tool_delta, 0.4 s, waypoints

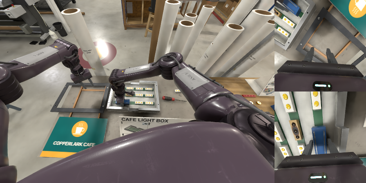R -115 669 330, 0 100 0, -4 0 -100, 49. L -353 542 395, 6 99 -9, -85 0 -52, 42. Base. Head -17 57. Camera 1578, 0 84 54, 100 0 0

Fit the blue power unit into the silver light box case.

R504495467500500500500 L500500500 B500500500
